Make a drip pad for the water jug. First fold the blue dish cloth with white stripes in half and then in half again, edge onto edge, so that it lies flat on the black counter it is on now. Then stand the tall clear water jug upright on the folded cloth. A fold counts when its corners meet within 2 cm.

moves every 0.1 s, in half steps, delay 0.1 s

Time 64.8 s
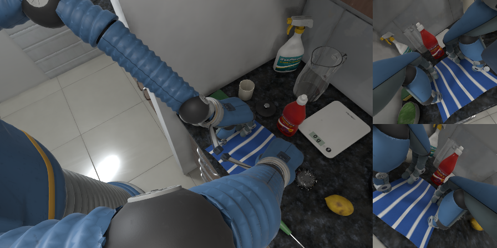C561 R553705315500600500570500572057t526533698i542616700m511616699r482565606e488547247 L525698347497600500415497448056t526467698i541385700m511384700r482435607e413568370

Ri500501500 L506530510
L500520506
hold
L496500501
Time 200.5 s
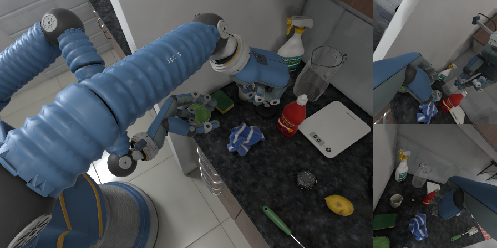C561 R538646353500600499599500510000t527569697i542583700m511582699r481566598e441553260 L504660347596526510510500401046t526461698i542390700m511389699r482435607e401598387

Rt501509497i499495498m499496498r500501497
Rt500506498m499497499r500500501
Ri499496499r500499502
Rt500509497i498495498r500499503
Rt500509497
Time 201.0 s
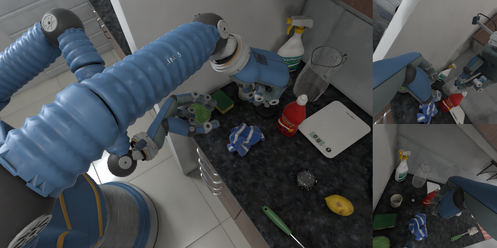C561 R538646353500600499599500510000t527569697i542584700m511582699r481567596e441553260 L504660347596526510510500401046t526461698i542390700m511389699r482435607e401598387

Rt500507497i499496498
Rt501509497i499494498m500496498r500500501
Rt501513495i498493497m500495497
Rt502520493i497490496m499492496r500500499
Rt501518493r500501498
Rt502521492i497489496m499491496r500501497
Rt502518493i498490496m500492496r500501497
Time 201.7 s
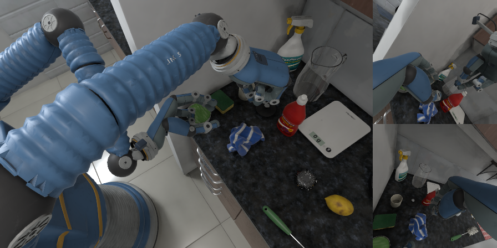C561 R538646353500600499599500510000t527569697i542583699m510582699r481567597e441553260 L504660347596526510510500401046t526461698i542390700m511389699r482435607e401598387

hold
Rt502516494i498491496m500493496r500500499
Rt501515495i497492497m499493497
Rt501516494i497491497r500500501
Rt501517493m499492496
Rt501512495i498493497m500495497
Ri498493497
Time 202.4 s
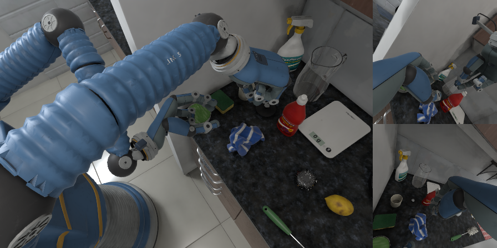C561 R538646353500600499599500510000t527569697i542583700m511582699r481567595e441553260 L504660347596526510510500401046t526461698i542390700m511389699r482435607e401598387

Rt502518493i498490496m499492496
Rt503527489i497486494m499488494r500500499
Rr500501498
Rt502525490i496487495m499489494r500501497
Rt502521492i497489496m498491495
Rt502520492i497490496m498491496r500500499
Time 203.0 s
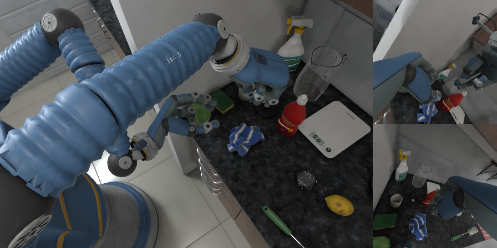C561 R538646353500600499599500510000t527570697i542583699m511582698r481568593e441553260 L504660347596526510510500401046t526461698i542390700m511389699r482435607e401598387

Rt502520493m499492496r500500501
Rt502521492i496489496m500491496
Rt502520493
Rt501514495i498492497m500494497r500499501
Rt501509497i499494498m500496498r500499502
Rt500506498i499496498m500498499r500499503
Rr500499503
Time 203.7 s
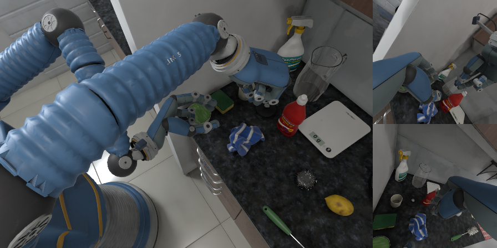C561 R538646353500600499599500510000t527569697i542584700m511582699r481567594e441553260 L504660347596526510510500401046t526461698i542390700m511389699r482435607e401598387

Rt500507497i498495498r500499503
Rt501512495i498493497m499495497
Rt501517494i498490496m499493496r501500500
Rt502524490i497487494m499489494r500501498
Rt503528488i496485494m499488493r500501496
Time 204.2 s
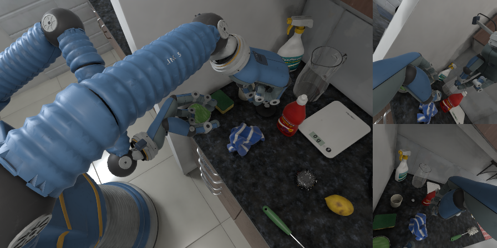C561 R538646353500600499599500510000t527570697i542584699m511582698r482566597e441553260 L504660347596526510510500401046t526461698i542390700m511389699r482435607e401598387

Rt502523491i496487495m499490495r500501496
Rt502525490i496486495m499489495r500501496
Rt502523491i497487495m499490495
Rt502518493i497490496m499492496r500500499
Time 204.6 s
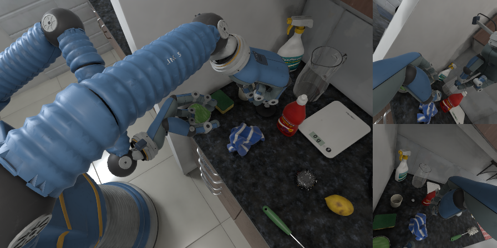C561 R538646353500600499599500510000t527570697i542584700m511582698r482568592e441553260 L504660347596526510510500401046t526461698i542390700m511389699r482435607e401598387

Rt501513495i498492497m500494497r500500501
Rt501515495i498491497m500494497r500499502
Rt501516494i498490496m500493496r500499502
Rt501514495i498492497m499494497r500499502
Rt500509497i498495498m500497499r500500502
Rt501512496i497493498m500495498r500500502
Ri498493497
Rt500507498i498495498m500497499r500499501
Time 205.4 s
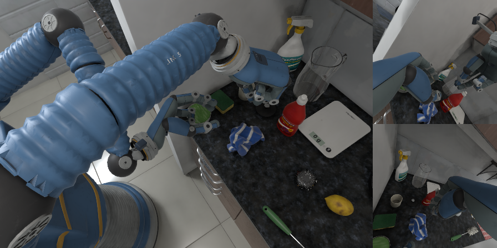C561 R538646353500600499599500510000t527569697i542584700m511582699r482567596e441553260 L504660347596526510510500401046t526461698i542390700m511389699r482435607e401598387

Rt500503498i499497498m500499499r500499502
Rt500506498i499496499m499498499r500499502
Rt500509497i498494498m499496498r500500502
Rt502526490i496486495m499489494r500501499
Rt501517494i497490496m500493496r500501497
Rt501512496i498492497m500495498
Rt500507498i499494498m499497499r500500499
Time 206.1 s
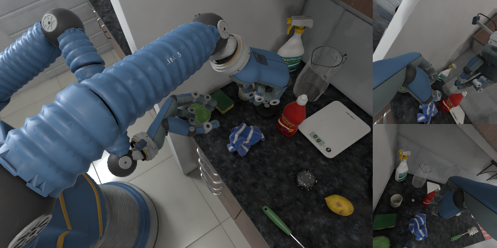C561 R538646353500600499599500510000t527570697i541584700m511582699r482567597e441553260 L504660347596526510510500401046t526461698i542390700m511389699r482435607e401598387

Rr500499502
Rt500505498i499496498m500498499
Rt500502499i499497499m500499500r500499503
Rt500503498i499496498m500499499r500500503
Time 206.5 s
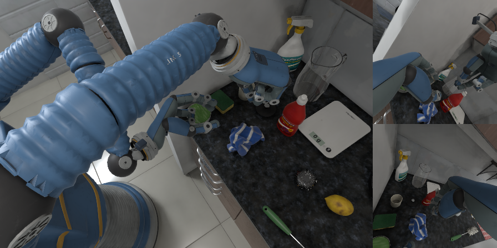C561 R538646353500600499599500510000t527569697i542584700m511582699r482566597e441553260 L504660347596526510510500401046t526461698i542390700m511389699r482435607e401598387

Rt501514495i498491497m499494497r500500501
Rt501518494i497489496m499492496r500501499
Rt502526489i496486494m499489494r500501496
Rt501517494i498490496m500493496r500501496
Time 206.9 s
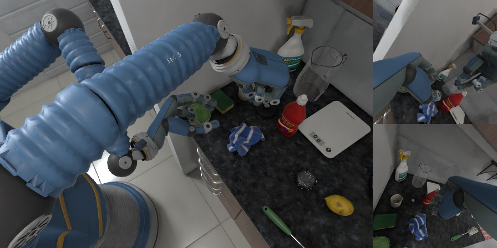C561 R538646353500600499599500510000t527570697i542584700m510582699r482566598e441553260 L504660347596526510510500401046t526461698i542390700m511389699r482435607e401598387

Rt501511496i499493497m500496498
Rt501515494i498490496m500493496
Rt501514495i497491497m500494497
Rt501516494i497490496m500493496
hold
Rt501514495i498491497m499494497
Rt501516494i497490496m499493496
hold
Rt501515495m500493497
Rt501517493m500492496
hold
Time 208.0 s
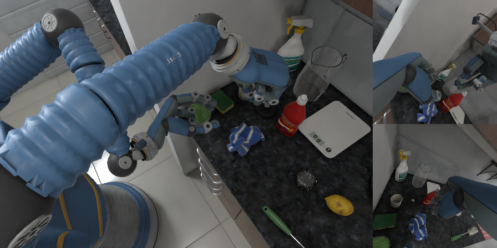C561 R538646353500600499599500510000t527570697i542584700m511582699r482567595e441553260 L504660347596526510510500401046t526461698i542390700m511389699r482435607e401598387

Rt501513495i498491497m499494497
Rt501517494i498490496m499492496
Rt501518493i497489496
Rt501517494i497490496
Rt501514495i497491497m499493497
hold
Rt501513495m499494497
Rt500510496i498493497m500496498r500500501
hold
Rt501513495i498492496m500494497
Rt502519493i497489496m499492496
Rt502522492i497487495m499490495r500500499
Rt502523491r500500498
Rt501515494i498490496m499493496
Rt500511496i498492497m499495497r499500500
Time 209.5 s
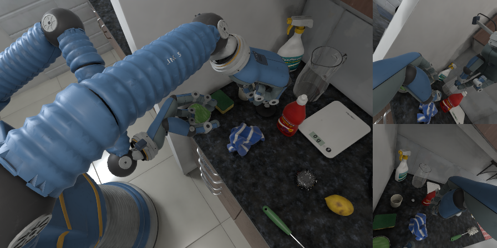C561 R538646353500600499599500510000t528570697i542584700m511582699r482567594e441553260 L504660347596526510510500401046t526461698i542390700m511389699r482435607e401598387

Rt501512496r500500501
Rt501517493i497489496m500492496
hold
Rt501516494i497490496m500493497
Rt501517494
Ri497490496m499493496
Rt501515494m499493496
Rt501513495i498491497m499494497
Rt501515494i498490496m500493497
Rt501518493i498489496m500492496
Rt501516494i497490496m500493496
Rt501514495i497491497m499494497
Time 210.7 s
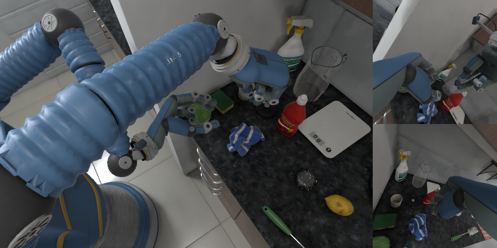C561 R538646353500600499599500510000t528570697i542584700m511582699r482567595e441553260 L504660347596526510510500401046t526461698i542390700m511389699r482435607e401598387

hold
Rt501515495
Rt501513495i498491496
Rt501512496i498492497m500495498r500500501
Rt500511496
Rt501514495i498491497m500494497
Rt500510496i498492497m500495497
Rt500509497i498493497m500496498r500499501
hold
Rt501514495i498491497m499494497
hold
Ri498491497r500501499
Rt500510496i498493497m500496498
